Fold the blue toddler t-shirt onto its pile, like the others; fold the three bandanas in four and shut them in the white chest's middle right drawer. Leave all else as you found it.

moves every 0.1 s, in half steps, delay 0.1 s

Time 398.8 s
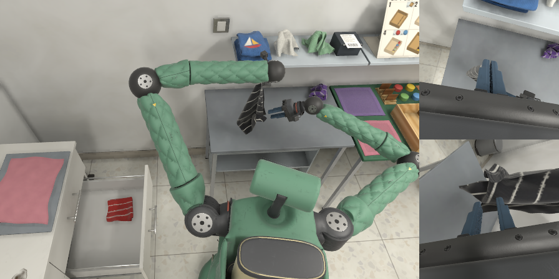C553 R582791510415549521452413510026e731782430 L559737521494573568600502507002e444693455

hold
hold
hold
hold
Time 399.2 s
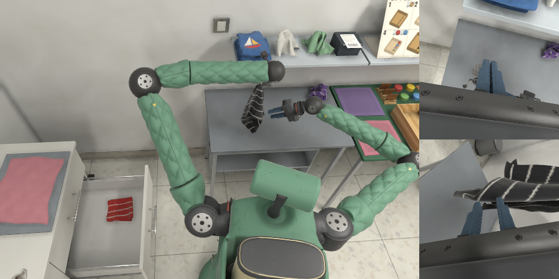C553 R582791510415549521452413510026e731782430 L559737521494573568600502507002e444693455

hold
hold
hold
R510490495500500500504
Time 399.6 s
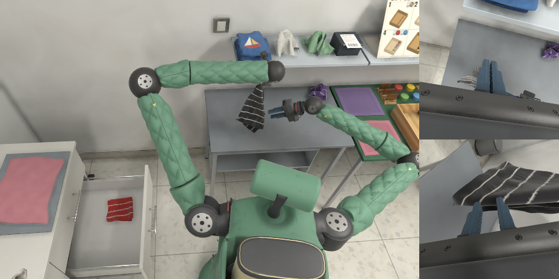C553 R582791510415549521452413510026e731782430 L559737521494573568600502507002e444693455

R521482492
R532476489
R535476489497502501500e514496478
R531482491486508503500e513494480 Le507502504
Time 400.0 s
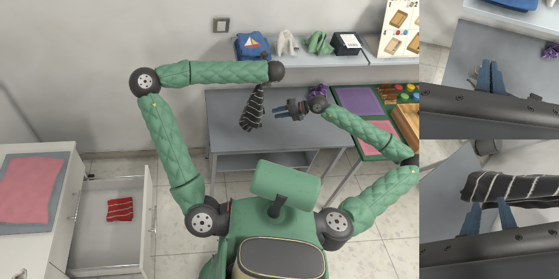C553 R588787508415549521452413510030e733781426 L559737521494573568600502507002e444693455

R520490494475512506500e507498488
R517496496470514510500 L497496498
R515500495470516510500
R515500495469516509500
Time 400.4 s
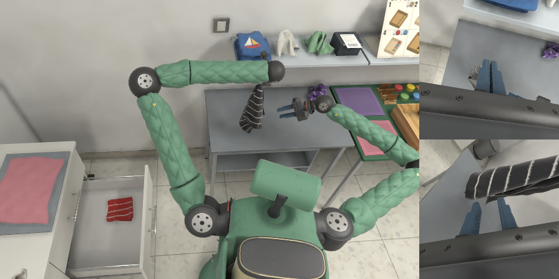C553 R593786507414547520459414530030e736780422 L559737521494573568600502507002e444692455

R515498495469514509500
R514498497470514510500
R512498496470516510500
R511500497470516507500
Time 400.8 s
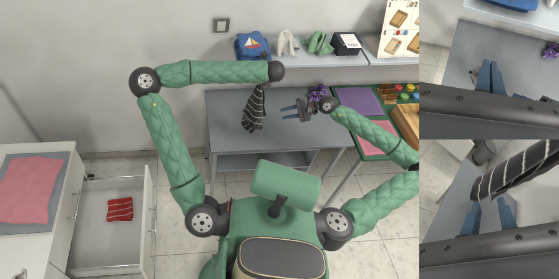C553 R597786506413546519470421554030e738780418 L559737521494573568600502507002e444692455

R511500497469516509500e504496493
R511500497470514510500
R509500496470514510500
R507502497469516509500
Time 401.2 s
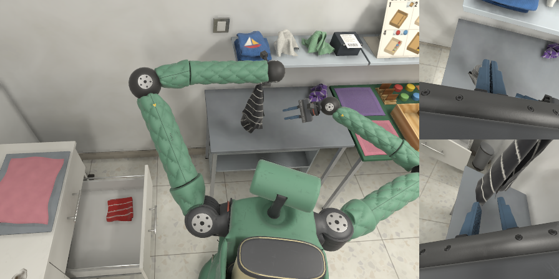C553 R599786506412544519483434573030e740779415 L559737521494573568600502507002e444693455

R507504497469516509500
R506504499470514510500
R506506499471514508500
R506508499471516508500
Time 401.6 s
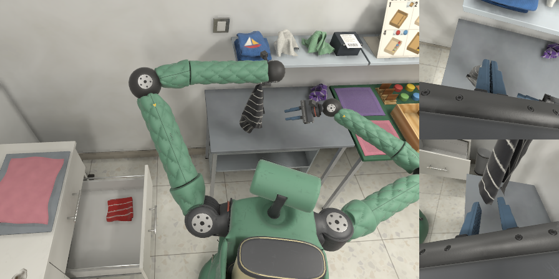C553 R601788506411541519496453588030e741780413 L559737521494573568600502507002e444692455

R504508500470516510500
R503510499469514509500e501500498 Le505506510
R502512501470514507500
R501512503471516508500
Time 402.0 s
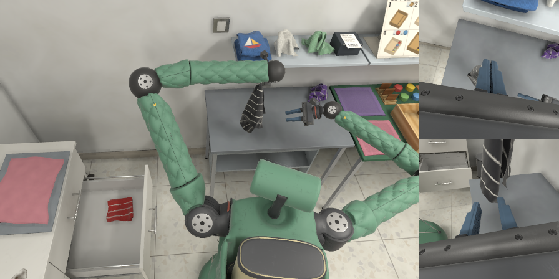C553 R602790507410540520510474596030e742780411 L559737521494573568600502507002e444693455

R501514503471516508500
R500512500476512509500
R498508499482508506500
R498504499492504502500
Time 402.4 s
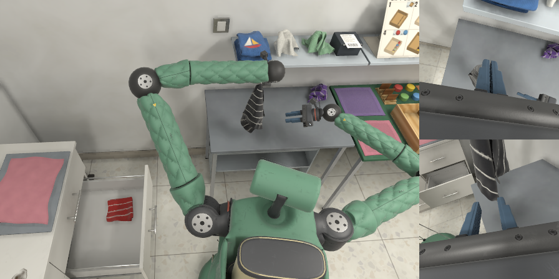C553 R603793507410538521521494598030e742780409 L559737521494573568600502507002e444693455

hold
hold
hold
hold
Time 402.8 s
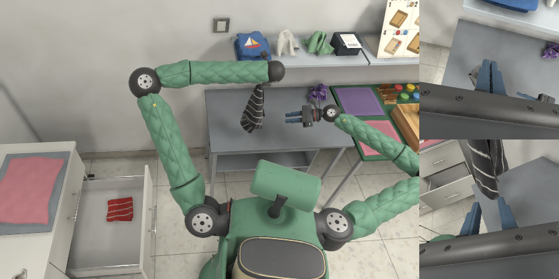C553 R603794508410538521522497598030e742780409 L559737521494573568600502507002e443693455

hold
hold
hold
hold
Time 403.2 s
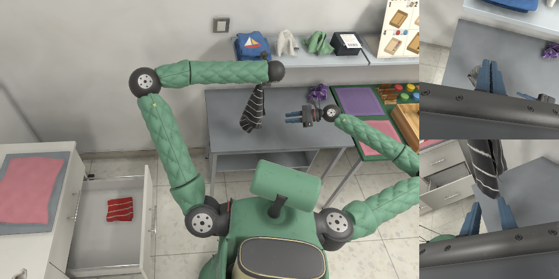C553 R603794508410538521522497598030e742780409 L559737521494573568600502507002e444693455

hold
hold
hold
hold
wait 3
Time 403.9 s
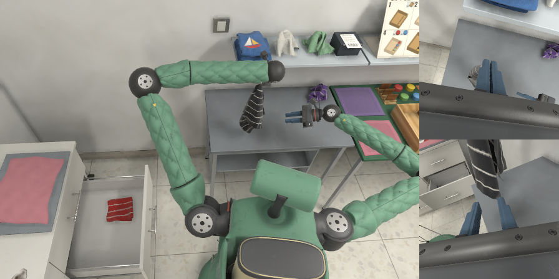C553 R603794508410538521522497598030e742780409 L559737521494573568600502507002e444693455

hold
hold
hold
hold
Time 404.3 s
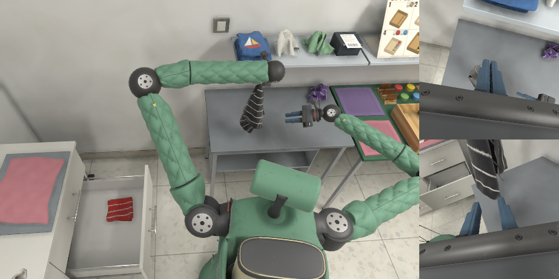C553 R603794508410538521522497598030e742780409 L559737521494573568600502507002e444693455

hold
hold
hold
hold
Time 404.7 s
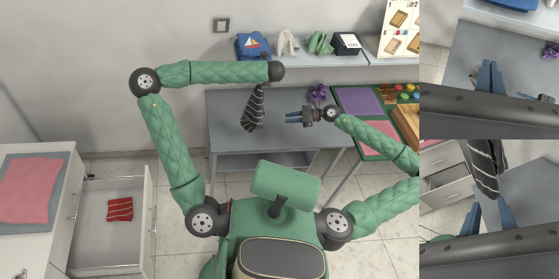C553 R603794508410538521522497598030e742780409 L559737521494573568600502507002e444693455

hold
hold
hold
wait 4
R493500507499498502500
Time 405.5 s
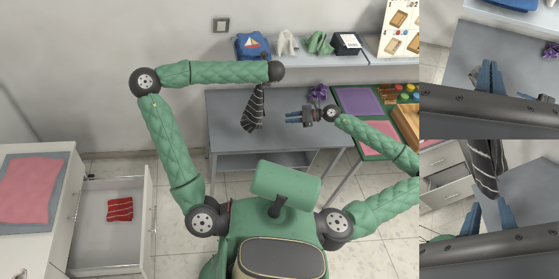C553 R603794508410538521522497598030e742780409 L559737521494573568600502507002e444693455

R488502516500496504503
R479506522501494506500
R475508529501492506495
R473508528500490507500
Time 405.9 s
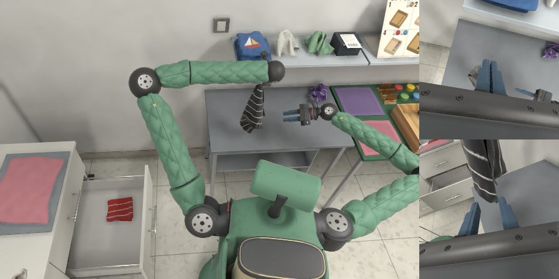C553 R600795512408535518518497598033e740783414 L559737521494573568600502507002e443693455

R470506526502490508494
R469506521502492508500e474524543
R468506518500492507500e471526543
R467506512500490507500e469534542
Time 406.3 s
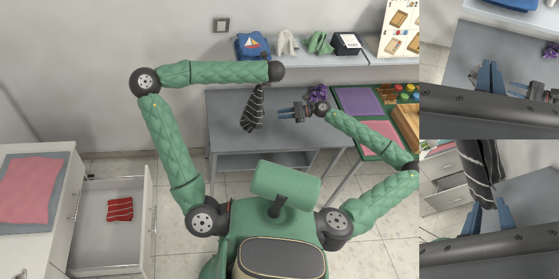C553 R594797518405530512511497599027e735788422 L559737521494573568600502507002e444693455

R467508508500490507500e472532537
R466508505501494506500
R465506504501498503500
R463504503
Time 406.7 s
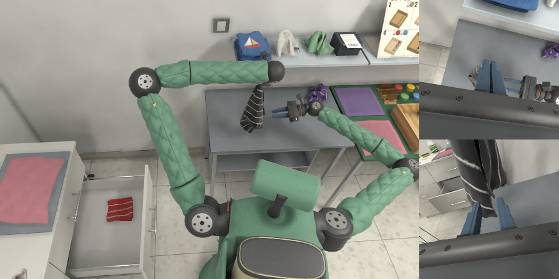C553 R587799520403525506506497600027e730793429 L559737521494573568600502507002e444693455

R462506500
R461506499
R462506497
R468504494
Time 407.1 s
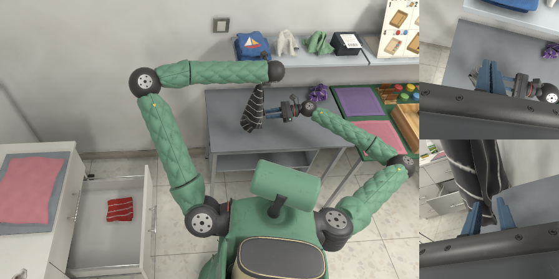C553 R579801520403525506505498600027e726794434 L559737521494573568600502507002e444692455

R475502494
R487498494
R493496496
hold
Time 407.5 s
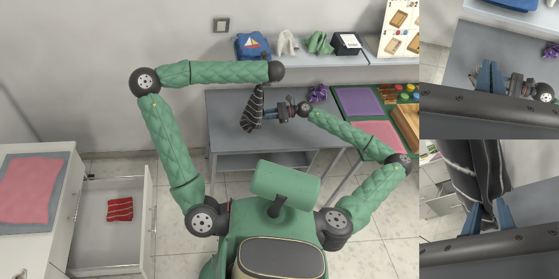C553 R575802520403525506506497600027e725795437 L559737521494573568600502507002e444692455

R498498499
hold
hold
hold
hold
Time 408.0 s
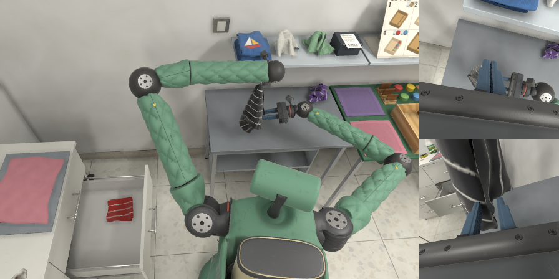C553 R575802520403525506506497600027e724795437 L559737521494573568600502507002e444692455

hold
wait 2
R498498499500500500487
R499498497500500500473
hold
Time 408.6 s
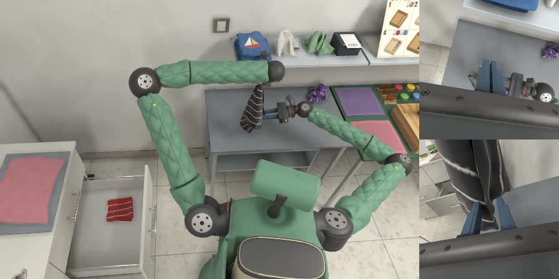C553 R575802520403525506506497600027e724795437 L559737521494573568600502507002e444692455

hold
hold
hold
hold
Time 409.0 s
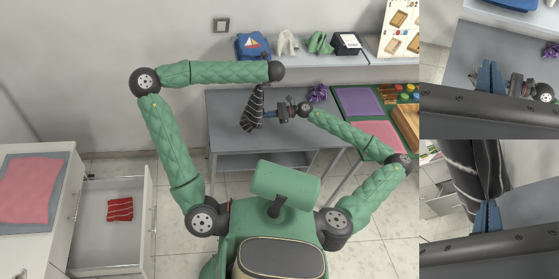C553 R575802520403525506506498600002e725795437 L559737521494573568600502507002e444692455

hold
hold
hold
hold
R506492501500498496500e496488507 L488500500498502496500
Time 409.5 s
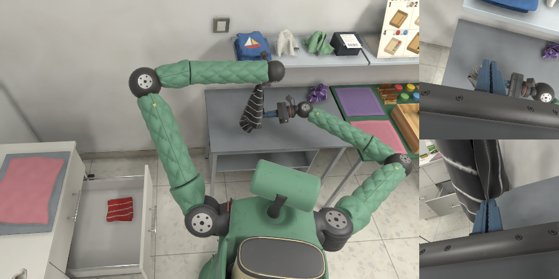C553 R575802520403525506506498600002e725795437 L559737521494573568600502507002e444692455

R515488507500496488500 L478502501497502493500
R523482509500496481500 L464504501494504491500
R527480510501496475500 L457508502492508490500
R530476512502496473500 L456510503491508488500
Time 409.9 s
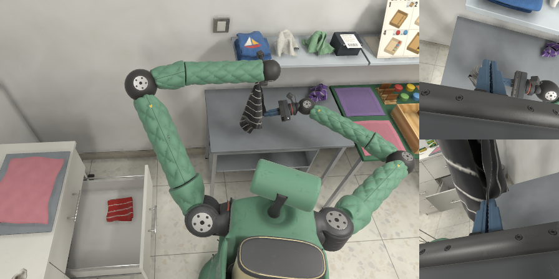C553 R578801521405532504503497600002e725789437 L555738522498575566600498505002e438696454

R526478511501494475500 L460510504491508488500
R523478512500496474500 L465512504490506489500e458540500
R520476510501498472500 L467512503492506490500e464534497
R518474509502498473500 L468510502494506491500
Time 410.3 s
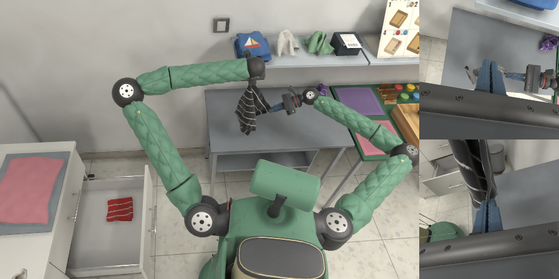C553 R585797524413549501499497600002e724777439 L546741524508580560599490500002e426704453

R515474509502500473500 L468510502494504491500
R515474509502500473500e477442519 L469512504494504491500
R515472509502500473500 L474514505493504493500
R515472509501500475500 L474512505493504493500
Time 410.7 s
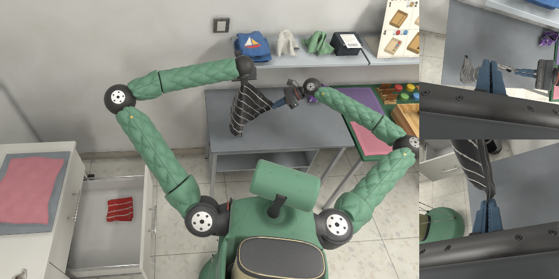C553 R589792526424565501498496600002e722764441 L540745525515582556599484497002e418711451

R514472508501500472500 L476512504494504491500
R512472507501500472500 L476514504494504491500
R512472507502500473500 L477514502494504491500
R512472507502500473500 L479514504495504492500
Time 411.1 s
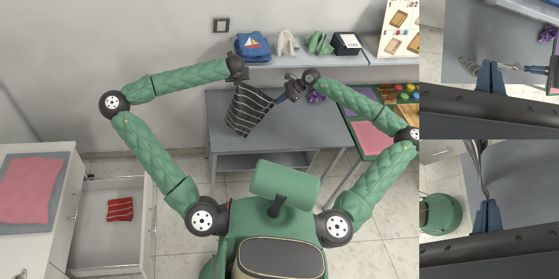C553 R592787528439579502497496600002e717752443 L534748527521584551597478495002e411718450

R509472505502500473500 L482516503494504494500
R506472506506500475500 L483516504494504494500e487522502
R506472509509500477500 L485516505494504494500
R506472506509500477500 L486516503494504494500
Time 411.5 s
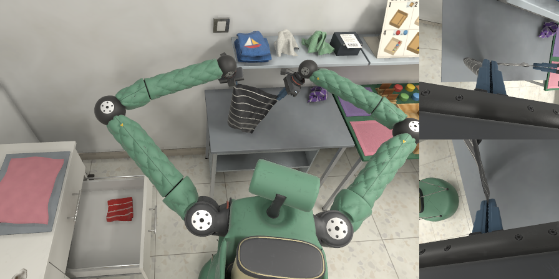C553 R594781530455589504496494600002e712742445 L530753528527585546596473494002e407723449

R506472506512502477500e468454511 L486518503494502494500
R505470508513502475500 L486520503494502494500
R501470506512500477500 L487520502494502494500
R501472506512500477500 L488520504495502492500
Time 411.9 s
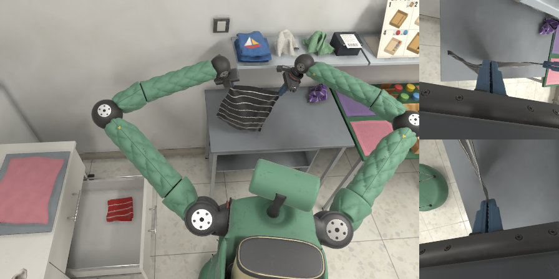C553 R595776532471595511495487599002e706731445 L527758530532585542595468493002e403728448

R501470506512500477500 L491522506495502492500
R501472506512500477500 L492522505494504494500
R500474504512502477500 L493520503496502495500
R499478502510502480500 L496516502496502495500
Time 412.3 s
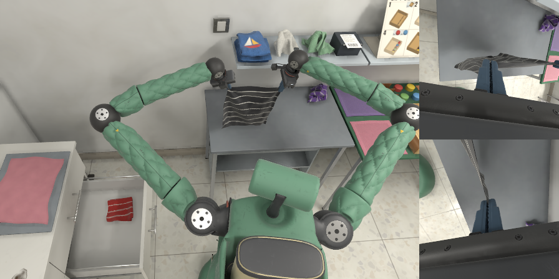C553 R595770534488597519492480598002e700723446 L524763532537585537593463493002e400733448

R500482500508500486500 L497510501
R502490501504500493500 L500504500
L503498499500500500500
Le507498507
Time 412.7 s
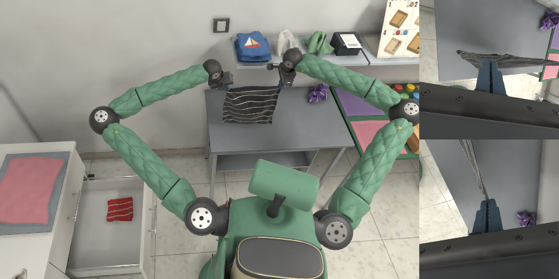C553 R594767535498597525491475596002e696717446 L523767532539585535592461492002e399736448

R502496497
hold
hold
hold
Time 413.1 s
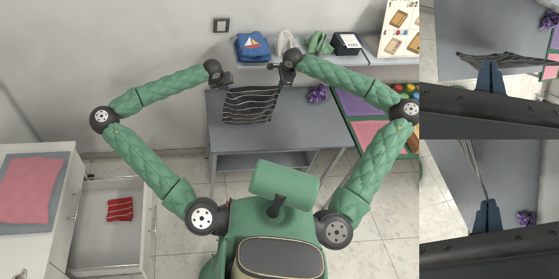C553 R594767535498597525491475596002e696717446 L523767533539585535592461492002e399735447

R506498499 L502498497
L505498496
R507498497
hold
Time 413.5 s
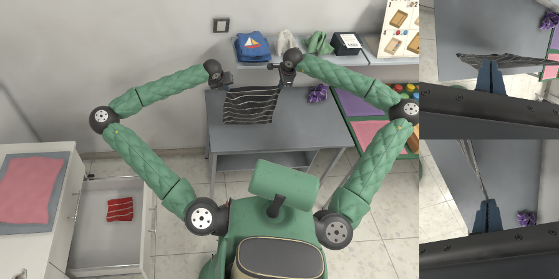C553 R594767535498597525491475596002e696718446 L524767532539585535592461492002e399735448

R502498497 L501496498
hold
hold
hold
